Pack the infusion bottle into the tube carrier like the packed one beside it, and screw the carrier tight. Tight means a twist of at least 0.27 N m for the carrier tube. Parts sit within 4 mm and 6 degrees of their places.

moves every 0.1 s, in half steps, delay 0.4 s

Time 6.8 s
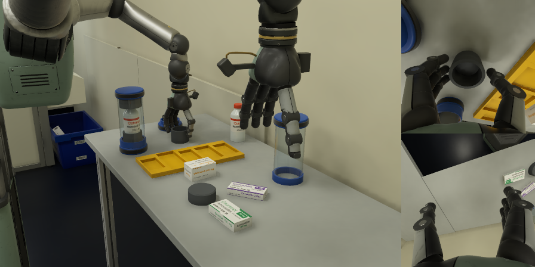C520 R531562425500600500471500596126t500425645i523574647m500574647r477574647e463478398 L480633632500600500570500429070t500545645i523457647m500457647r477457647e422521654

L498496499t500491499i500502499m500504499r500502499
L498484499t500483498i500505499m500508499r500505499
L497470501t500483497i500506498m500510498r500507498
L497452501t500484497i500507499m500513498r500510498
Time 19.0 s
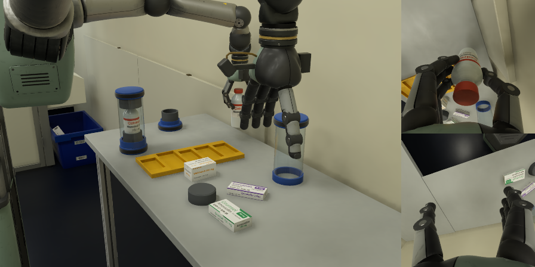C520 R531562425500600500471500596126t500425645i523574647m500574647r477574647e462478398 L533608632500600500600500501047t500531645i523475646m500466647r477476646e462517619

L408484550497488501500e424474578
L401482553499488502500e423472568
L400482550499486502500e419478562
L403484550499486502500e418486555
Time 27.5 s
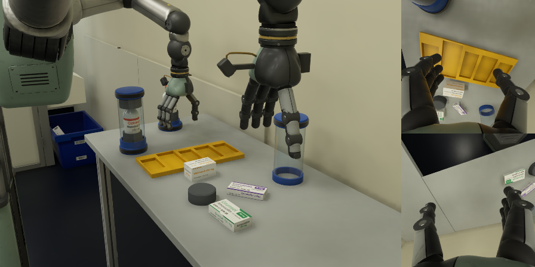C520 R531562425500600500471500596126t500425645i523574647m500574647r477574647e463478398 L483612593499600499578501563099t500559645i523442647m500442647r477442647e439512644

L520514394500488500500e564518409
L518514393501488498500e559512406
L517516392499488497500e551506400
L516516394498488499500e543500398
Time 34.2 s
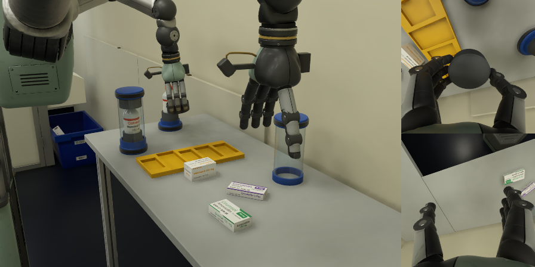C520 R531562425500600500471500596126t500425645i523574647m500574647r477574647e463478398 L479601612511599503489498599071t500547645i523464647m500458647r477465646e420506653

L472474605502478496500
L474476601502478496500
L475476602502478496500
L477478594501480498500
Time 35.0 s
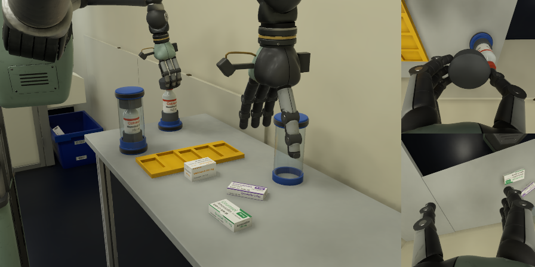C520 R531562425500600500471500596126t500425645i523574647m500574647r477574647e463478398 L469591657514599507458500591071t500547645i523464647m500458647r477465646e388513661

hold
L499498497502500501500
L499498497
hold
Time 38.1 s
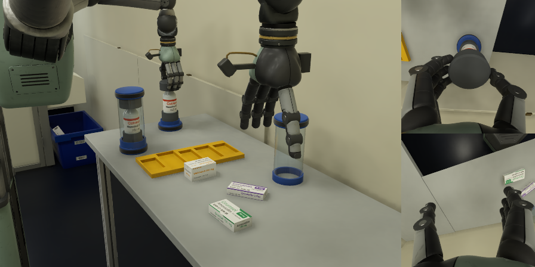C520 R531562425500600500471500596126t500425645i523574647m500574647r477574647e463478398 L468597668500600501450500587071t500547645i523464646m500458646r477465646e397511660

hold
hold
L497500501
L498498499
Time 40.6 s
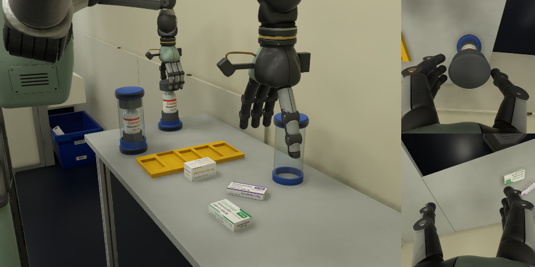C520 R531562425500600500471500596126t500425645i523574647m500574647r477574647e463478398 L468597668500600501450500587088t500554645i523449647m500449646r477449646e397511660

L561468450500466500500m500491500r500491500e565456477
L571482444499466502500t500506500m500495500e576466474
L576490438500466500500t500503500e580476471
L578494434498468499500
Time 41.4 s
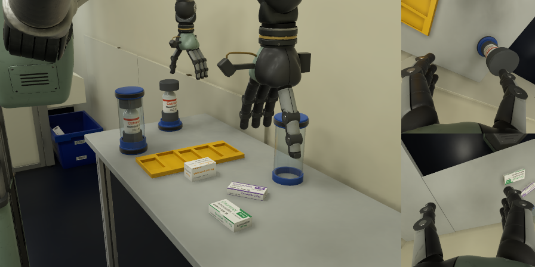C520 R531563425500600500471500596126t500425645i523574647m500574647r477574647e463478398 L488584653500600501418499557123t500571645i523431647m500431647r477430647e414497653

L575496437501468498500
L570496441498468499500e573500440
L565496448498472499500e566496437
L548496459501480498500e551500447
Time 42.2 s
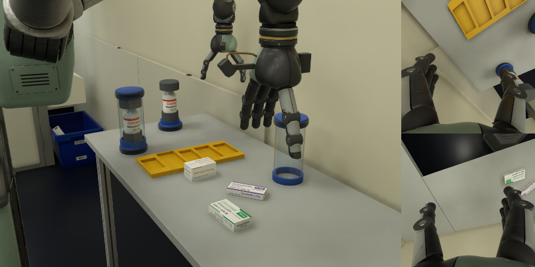C520 R531563425500600500471500596126t500425645i523574647m500574647r477574647e463478398 L521582626499600500401499514123t500571645i523431647m500431647r477430647e447493631

hold
hold
hold
L496498503
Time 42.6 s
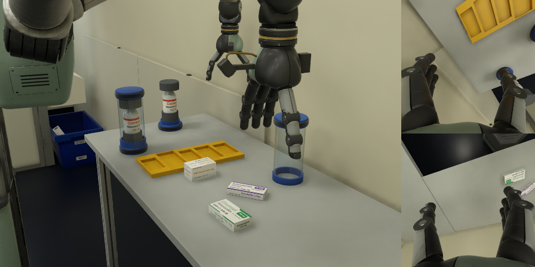C520 R531562424500600500471500596126t500425645i523574647m500574647r477574647e462478398 L524582624500600500400500509123t500571645i523431647m500431647r477430647e451494627

hold
hold
hold
B500499496
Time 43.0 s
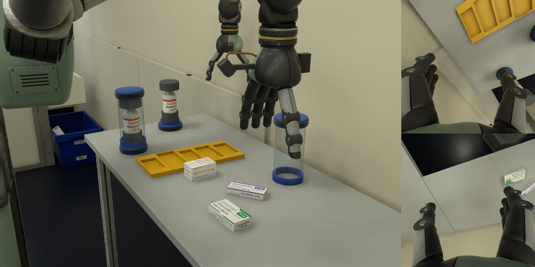C520 R531563424500600500471500596126t500425645i523574647m500574647r477574647e462478398 L524582624500600500400500509123t500571645i523431647m500431647r477430647e451494627

B501494484
B502488468
B503482453
B503478442
B504475434
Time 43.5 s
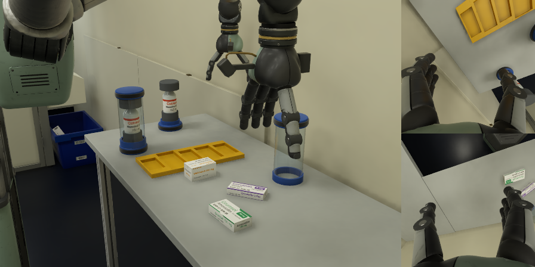C520 R531562424500600500471500596126t500425645i523574647m500574647r477574647e462478398 L524582624500600500400500510123t500571645i523431647m500431647r477430647e451494627

B504474432
B503476435
B503479443
B502483454
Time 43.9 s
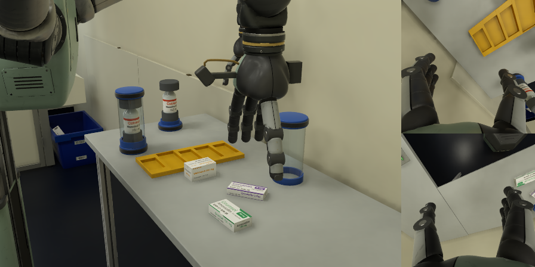C520 R521562401500600500483500599126t500425645i523574647m500574647r477574647e450478383 L541582599500600500403500522123t500571645i523431647m500431647r477430647e468494611

L495500509 B502489469
B501495486
hold
hold
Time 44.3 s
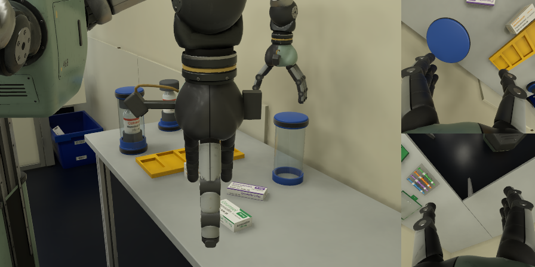C520 R504563369500600501501499600126t500425645i523574647m500574647r477574647e427478364 L557581561499600500408499539123t500571645i523431647m500431647r477430647e490494584

hold
hold
hold
L502514505
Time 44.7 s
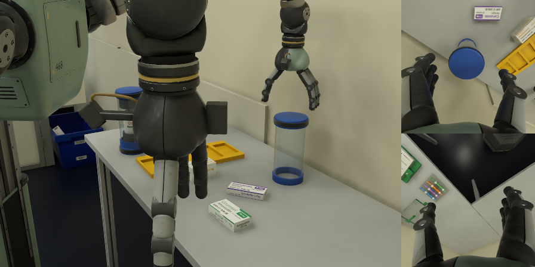C520 R494563358500600500508500600126t500425645i523574647m500574647r477574647e420478359 L562581545500600500411499546123t500571645i523431647m500431647r477430647e495494576

L505532516t500497500i500502500m500502500r500502500
R499496506 L508546520t500495500i500504500m500505500r500505500
L507550517t500493502i500503501m500503501r500503501
L502546510t500499500i500501500m500500499r500501500
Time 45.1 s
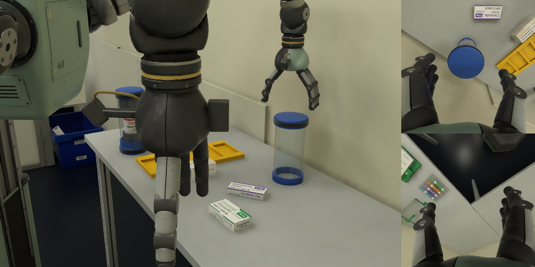C520 R494562358500600500508500600126t500425645i523574647m500574647r477574647e421478359 L562581546500600500411500546123t500571645i523431647m500431647r477430647e495494576

L498534504t500498500i500503500m500502500r500503500
L497516501t500495499i500506499m500506499r500506499
Lt500492499i500509499m500509500r500509499
Lt500491500i500510500m500511500r500510500
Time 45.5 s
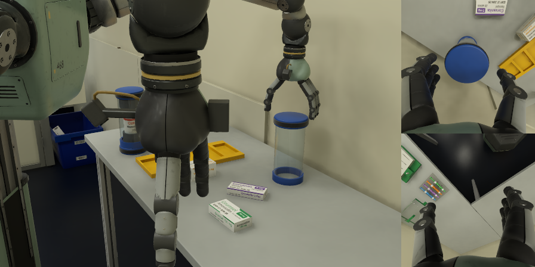C520 R495562358500600500508500600126t500425645i523574647m500574647r477574647e421478359 L564591548499600500411499546115t500567645i523434647m500434647r477434647e497499576

Lt500492500i500510500m500511500r500510500
Lt500493500i500511500m500499500r500511500
Lt500500501i500502500m500503500r500502500
Lt500488502i500506501m500510501r500505501
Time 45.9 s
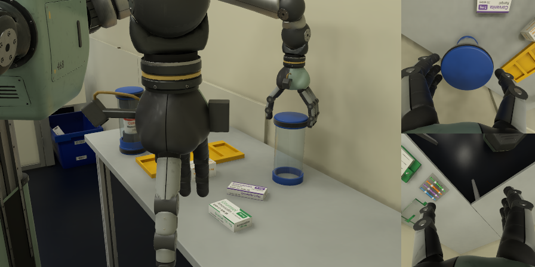C520 R494562358500600500508500600126t500425645i523574647m500574647r477574647e421478359 L564595549500600500411500546105t500562645i523440647m500440647r477440647e497502576

Lt500475501i500512501m500516501r500510501
Lt500470499i500514500m500516501r500513500
Lt500469498i500518499m500521500r500517499
Lt500468497i500519499m500522500
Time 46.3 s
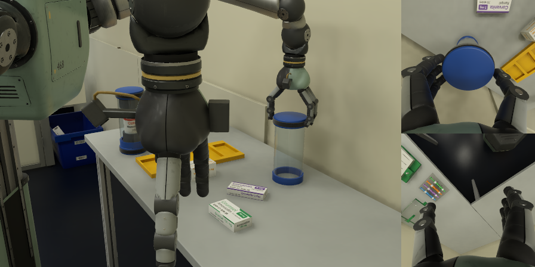C520 R494562358500600500508500600126t500425645i523574647m500574647r477574647e421478359 L564595549500600500411500546098t500558645i523448646m500443646r477450646e497502576

L496502503r500517499
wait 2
R496494503 L496496504
R498484504e508484502 L496486504e503486495
R498468504e508468502 L498470504e504468493
R496454503e507454504 L497452501e502456492
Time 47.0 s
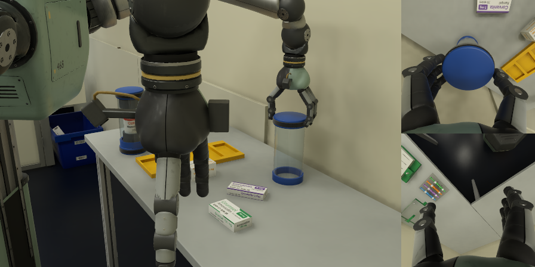C520 R494562358500600500508500600126t500425645i523574647m500574647r477574647e421478359 L564595549500600500411500546093t500556645i523449647m500445646r477451647e497502576

R495444502e506450505 L496440500e501454494
R495444502e506450505 L497440501e502454492
R496452503e509454505 L497448501e502458492
R497458501e510458503 L496456503e504462493
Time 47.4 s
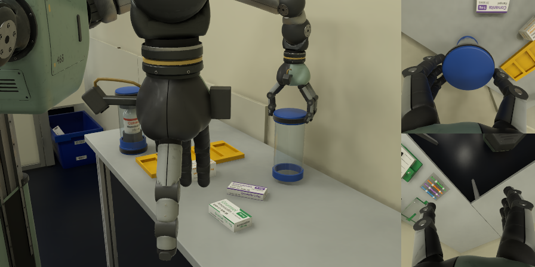C520 R495559358500600500508500600126t500425645i523574647m500574647r477574647e421475359 L564592549500600500411500546093t500556645i523449647m500445646r477451647e497498577

R499458502e508458502 L499456502e504462493
R496458503e508456502 L498456504e504462493
R496456503e508456502 L497456501e504460493
R496460503e508458502 L495460502e504462493
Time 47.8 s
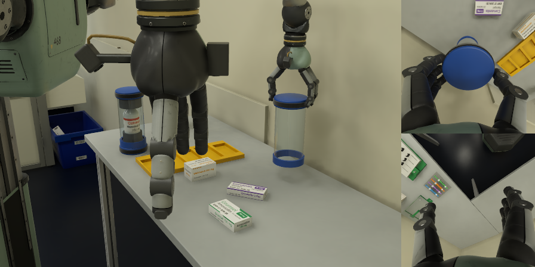C520 R494547358500600500508500600126t500425645i523574647m500574647r477574647e420465360 L564580549500600500411500546093t500556645i523449647m500445646r477451647e497488577

R496472503e509466500 L495470502e504470493
Re509482500 L496484503
hold
R497498501
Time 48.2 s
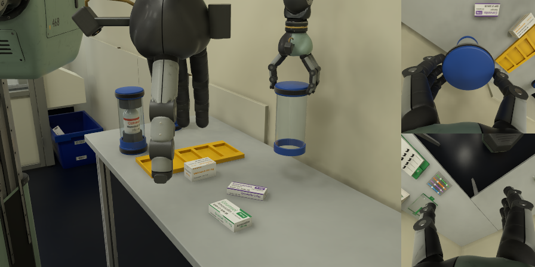C520 R495538358500600500508500600126t500425645i523574647m500574647r477574647e420455360 L564571549500600500411500546093t500556645i523449647m500445646r477451647e497479577

hold
hold
B500501501
B497503508
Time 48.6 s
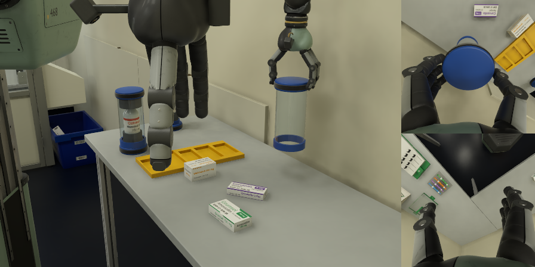C520 R495536358500600500508500600126t500425645i523574647m500574647r477574647e421451359 L564569549500600500411500546093t500556645i523449647m500445646r477451647e497475577

B492508522
B486515538
B482520552
B478523562
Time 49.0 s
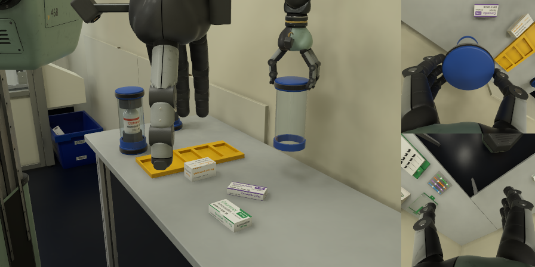C520 R495536358500600500508500600126t500425645i523574647m500574647r477574647e421451359 L564569549500600500411500546093t500556645i523449647m500445646r477451647e497475577

B475526568
B474527569
B476525568
B478522563
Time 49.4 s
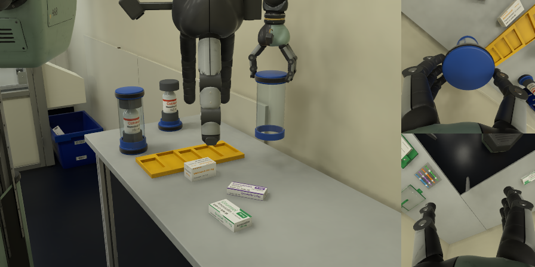C520 R505536379500600500496500600126t500425645i523574647m500574647r477574647e429451369 L550569577500600500406499534093t500556645i523449647m500445646r477451647e483474593

B481519552
B486515540
B492509524
hold
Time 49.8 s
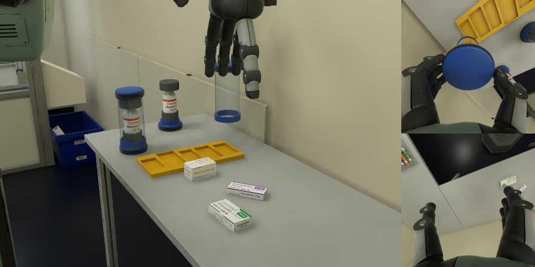C520 R515535417500600500475500597126t500425645i523574647m500574647r477574647e444451390 L518569620500600500401500514093t500556645i523450647m500445646r477452647e450474621

hold
hold
hold
hold
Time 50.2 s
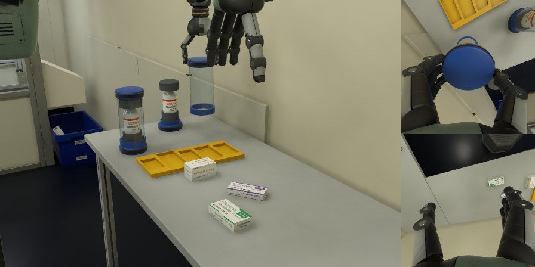C520 R517535436500600499465500594126t500425645i523574647m500574647r477574647e451451404 L499569638500600499400500504093t500556645i523450647m500445647r477452647e428475633

hold
hold
hold
hold
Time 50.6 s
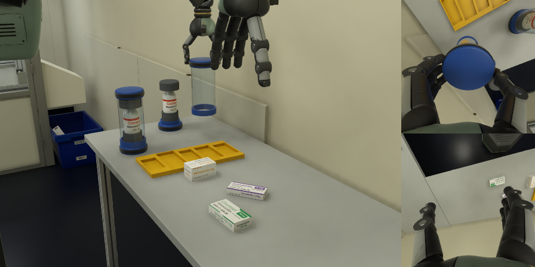C520 R519536433499600500466500594126t500425645i523574647m500574647r477574647e451451404 L501569636499600500400499504093t500556645i523450647m500445646r477452647e429475633

L498478499500494500500
L496458500500486500500
L490438506500478500500
L482428513500472500500
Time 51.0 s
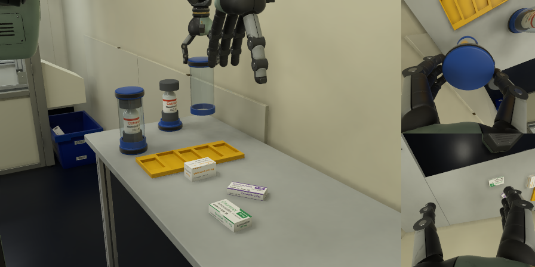C520 R518536434500600500465500594126t500425645i523574647m500574647r477574647e451451404 L500569637500600500400500504093t500556645i523450647m500445647r477452647e428475633

L472428524500468500500e479460501
L461436532500466500500e472458506
L451450544500466500500e464470518
L443460554498466499500e457472523
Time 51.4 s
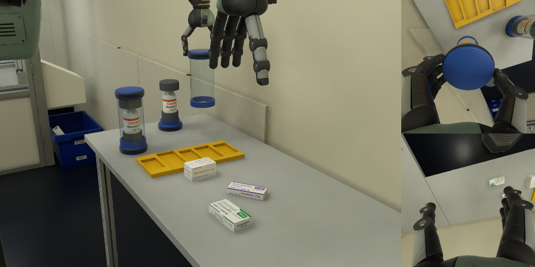C520 R518536434500600500466500594126t500425645i523574647m500574647r477574647e451451404 L500560637499600500400500492093t500556645i523450647m500445646r477452647e427471633

L433472565497466501500e450480528
L429478569499466502500e448494532
L425482572500466500500e447500534
L425482572500466500500e446502531
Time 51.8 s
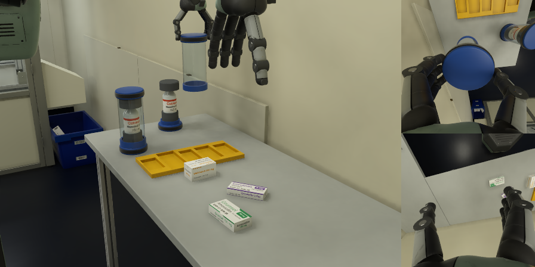C520 R518536434500600500466500594126t500425645i523574647m500574647r477574647e451451404 L492547645500600500406500467093t500556645i523450647m500445647r477452647e419463637

L433484562500470500500e456502525
L445490551501474503500
L464504531501484503500
L482514513500492500500
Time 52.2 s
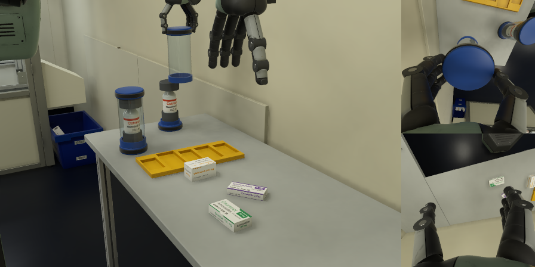C520 R518536434500600500466500594126t500425645i523574647m500574647r477574647e451451404 L477543661500600499417499444093t500556645i523450647m500445647r477452647e406461645

L495512502
hold
L496496498
hold
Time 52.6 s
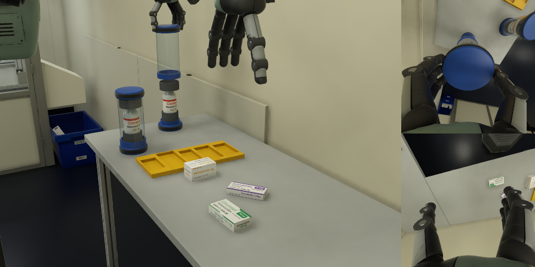C520 R518536434500600500466500594126t500425645i523574647m500574647r477574647e451451404 L467543670499600499427499431093t500556645i523450647m500445647r477452647e398462649

hold
hold
hold
L497494496
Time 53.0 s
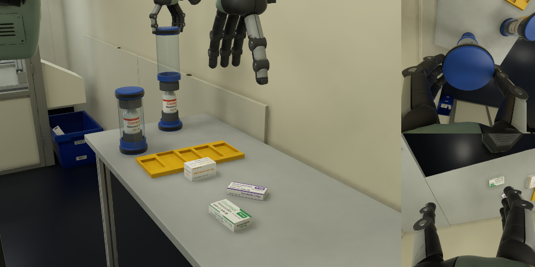C520 R518536434500600500466500594126t500425645i523574647m500574647r477574647e451451404 L467545670500600499428499431093t500556645i523450647m500445647r477452647e397463650

hold
hold
hold
L495502493
L494510490
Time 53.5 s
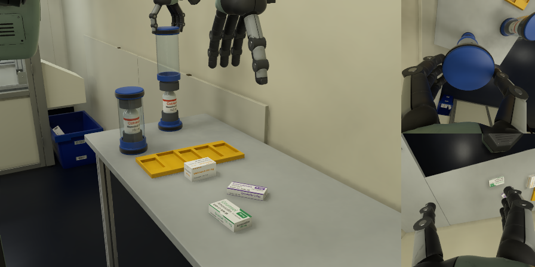C520 R518536434500600500466500594126t500425645i523574647m500574647r477574647e451451404 L467545670500600499428499431093t500556645i523450647m500445647r477452647e397463650

L495516493
L496516496
L496516498
L496520498
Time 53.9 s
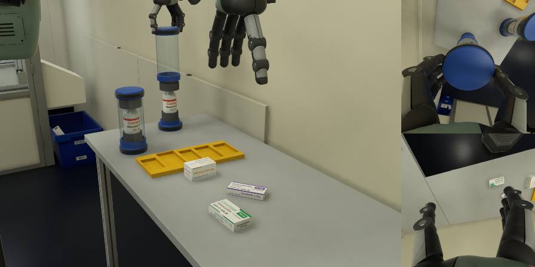C520 R518536434500600500466500594126t500425645i523574647m500574647r477574647e451451404 L467545669500600499428499431093t500556645i523450647m500445647r477452647e396463651

L496532498
L496546498
L496560500e511524505
L496568500e511528505
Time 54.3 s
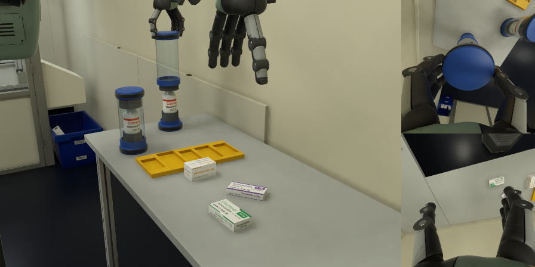C520 R518536434500600500466500594126t500425645i523574647m500574647r477574647e451451404 L467549669500600499428499431093t500556645i523450647m500445647r477452647e396465652

L496570500e513530505
L496570500e512544508
L496564498e512548508
L496560500
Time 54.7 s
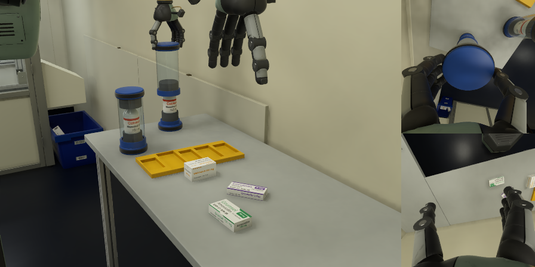C520 R518536434500600500466500594126t500425645i523574647m500574647r477574647e451451404 L467561669499600499428499431093t500556645i523450647m500445647r477452647e396469653

L496550498
L496540498e510536503
L496520498
L496504498
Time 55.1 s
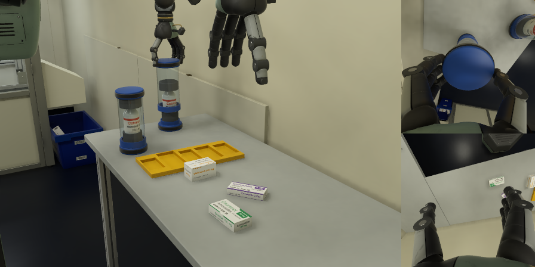C520 R518536434500600500466500594126t500425645i523574647m500574647r477574647e451451404 L466577669499600499428499431093t500556645i523450647m500445647r477452647e398478655

hold
hold
hold
hold
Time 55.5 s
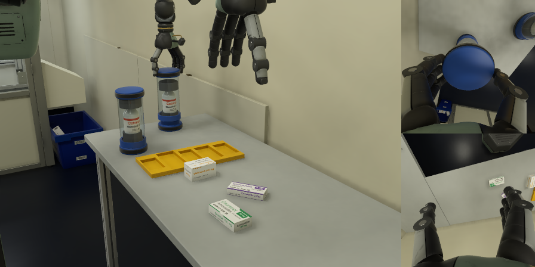C520 R518536434500600500466500594126t500425645i523574647m500574647r477574647e451451404 L466584669500600499428499431093t500556645i523450647m500445647r477452647e399484656

L497496501
L499498502
L497502501
L498504499
L498506499
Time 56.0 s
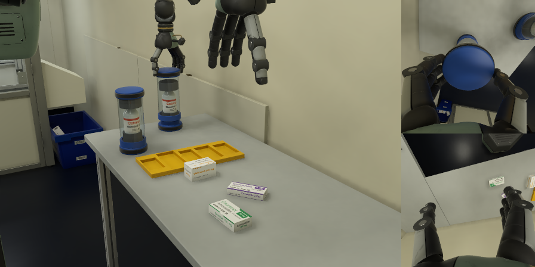C520 R518536434500600500466500594126t500425645i523574647m500574647r477574647e451451404 L466584669500600499428499431093t500556645i523450647m500445647r477452647e398484656

L498506499
L496506498
L496506498
L496508498
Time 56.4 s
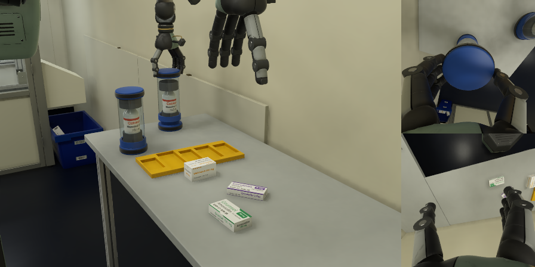C520 R518536434500600500466500594126t500425645i523574647m500574647r477574647e451451404 L466585669500600499428499431093t500556645i523450647m500445647r477452647e399485656

L496506498
L496496498
hold
hold
